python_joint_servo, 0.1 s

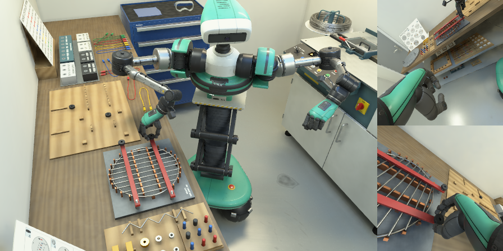R joints 113 54 -104 121 69 -109 131, 461 -245 65, 1 0 -100, 37 -93 0, 23, tips 15 26 125, 24 61 126, 6 66 125, -10 43 56, -22 42 51. L joints 74 112 -54 112 129 -71 -46, 370 421 163, 1 0 -100, -68 73 -1, 5, tips 18 -32 106, 18 -61 108, 6 -44 74, -10 -41 66, -22 -39 59. Torso joints 215. Base. Camera 1446 130 965, -76 -16 -63, -22 98 1
right.servo_j([1.980, 0.942, -1.810, 2.114, 1.197, -1.904, 2.288])
right.gripper.move(0.023)
right.move_thumb(0.015, 0.026, 0.125)
right.move_index(0.024, 0.061, 0.126)
right.move_middle(0.006, 0.066, 0.125)
right.move_ring(-0.010, 0.043, 0.056)
right.move_little(-0.022, 0.042, 0.051)
left.servo_j([1.300, 1.953, -0.942, 1.952, 2.258, -1.243, -0.802])
left.gripper.move(0.005)
left.move_thumb(0.018, -0.032, 0.106)
left.move_index(0.018, -0.061, 0.108)
left.move_middle(0.006, -0.044, 0.074)
left.move_ring(-0.010, -0.041, 0.066)
left.move_little(-0.022, -0.039, 0.059)
torso.move(0.215)
base.move(0.000, 0.000, 0.000)

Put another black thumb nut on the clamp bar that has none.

right.servo_j([1.979, 0.943, -1.810, 2.115, 1.197, -1.904, 2.289])
right.gripper.move(0.027)
right.move_thumb(0.015, 0.025, 0.124)
right.move_index(0.024, 0.064, 0.126)
right.move_middle(0.006, 0.069, 0.125)
right.move_little(-0.021, 0.041, 0.051)
left.gripper.move(0.006)
left.move_middle(0.006, -0.043, 0.074)
left.move_ring(-0.010, -0.040, 0.065)
left.move_little(-0.021, -0.040, 0.058)
